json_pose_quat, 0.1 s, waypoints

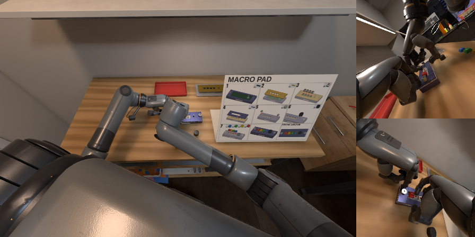R 458 164 44, 0 -1 -100, 100 9 0, 14, tips 17 25 107, 26 67 109, 6 44 75, -13 40 66. L 488 220 36, 25 -47 -85, -40 74 -53, 0, tips 23 -44 81, 23 -46 123, 6 -44 75, -13 -41 67. Head 22 56. Camera 115 26 595, 52 21 -83, 37 -93 0
{"right": {"position": [0.458, 0.164, 0.044], "rotation": [0.002, 0.674, 0.738, -0.002], "gripper": 0.014, "thumb": [0.017, 0.025, 0.107], "index": [0.026, 0.067, 0.109], "middle": [0.006, 0.044, 0.075], "ring": [-0.013, 0.040, 0.066]}, "left": {"position": [0.488, 0.220, 0.036], "rotation": [0.068, -0.237, 0.931, -0.269], "gripper": 0.000, "thumb": [0.023, -0.044, 0.081], "index": [0.023, -0.046, 0.123], "middle": [0.006, -0.044, 0.075], "ring": [-0.013, -0.041, 0.067]}, "head": [0.382, 0.978]}

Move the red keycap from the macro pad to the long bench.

{"right": {"position": [0.469, 0.170, 0.044], "rotation": [0.002, 0.671, 0.741, -0.001], "thumb": [0.018, 0.026, 0.107], "index": [0.026, 0.068, 0.108], "middle": [0.006, 0.044, 0.073]}, "left": {"position": [0.488, 0.221, 0.033], "rotation": [0.065, -0.237, 0.934, -0.261], "index": [0.023, -0.040, 0.119]}, "head": [0.376, 0.977]}
